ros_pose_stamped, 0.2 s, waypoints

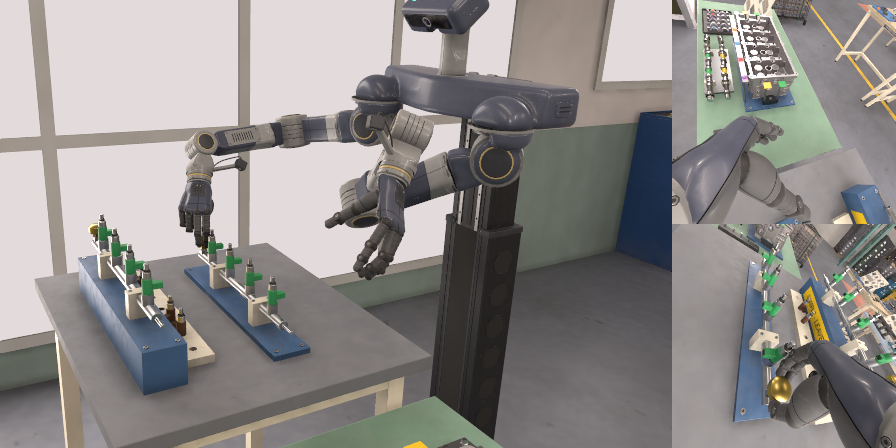R 496 -328 96, -1 0 -100, 47 88 0, 32, tips 15 22 125, 24 69 125, 7 69 125, -10 41 66, -21 39 59. L 476 267 273, 66 -31 -68, -6 -93 36, 96, tips 15 12 123, 21 -106 124, 4 -106 125, -13 -107 122, -28 -104 102. Base. Camera 1065 1145 647, -52 -80 -31, -85 53 4
right_pose: {position: {x: 0.4959, y: -0.3284, z: 0.0962}, orientation: {x: -0.241, y: -0.971, z: 0.001, w: 0.003}}
right_gripper: {position: 0.0322}
right_thumb: {thumb_x: 0.0149, thumb_y: 0.0219, thumb_z: 0.1245}
right_index: {index_x: 0.0239, index_y: 0.0689, index_z: 0.1255}
right_middle: {middle_x: 0.0067, middle_y: 0.0693, middle_z: 0.1254}
right_ring: {ring_x: -0.0098, ring_y: 0.0406, ring_z: 0.0657}
right_little: {little_x: -0.0214, little_y: 0.0391, little_z: 0.0594}
left_pose: {position: {x: 0.4755, y: 0.2673, z: 0.2727}, orientation: {x: 0.916, y: 0.036, z: 0.355, w: 0.183}}
left_gripper: {position: 0.0960}
left_thumb: {thumb_x: 0.0150, thumb_y: 0.0120, thumb_z: 0.1231}
left_index: {index_x: 0.0211, index_y: -0.1057, index_z: 0.1242}
left_middle: {middle_x: 0.0040, middle_y: -0.1063, middle_z: 0.1253}
left_ring: {ring_x: -0.0126, ring_y: -0.1069, ring_z: 0.1216}
left_little: {little_x: -0.0281, little_y: -0.1044, little_z: 0.1022}
base: {forward: 0.0000, left: 0.0000, turn_left: 0.000}

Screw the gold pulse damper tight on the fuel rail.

right_pose: {position: {x: 0.4955, y: -0.3289, z: 0.0962}, orientation: {x: -0.241, y: -0.970, z: 0.001, w: 0.002}}
right_gripper: {position: 0.0151}
right_thumb: {thumb_x: 0.0159, thumb_y: 0.0335, thumb_z: 0.1217}
right_index: {index_x: 0.0230, index_y: 0.0618, index_z: 0.1236}
right_middle: {middle_x: 0.0057, middle_y: 0.0632, middle_z: 0.1236}
right_ring: {ring_x: -0.0098, ring_y: 0.0406, ring_z: 0.0627}
right_little: {little_x: -0.0214, little_y: 0.0391, little_z: 0.0573}
left_pose: {position: {x: 0.4751, y: 0.2673, z: 0.2729}, orientation: {x: 0.916, y: 0.037, z: 0.355, w: 0.183}}
base: {forward: 0.0000, left: 0.0001, turn_left: 0.000}
